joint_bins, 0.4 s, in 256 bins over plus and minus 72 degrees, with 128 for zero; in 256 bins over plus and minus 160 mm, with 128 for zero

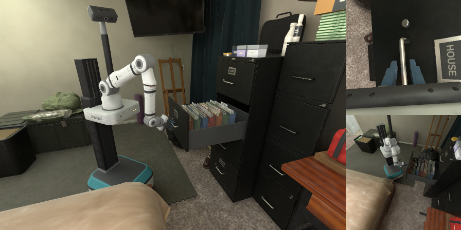R joints 3 59 127 106 66 -83, 485 171 112, 27 86 -43, 33 34 88, 25. Torso joints 505. Camera 1042 -816 655, -45 81 -38, 88 47 -3

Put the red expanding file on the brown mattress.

130 102 134 110 104 162 58 128
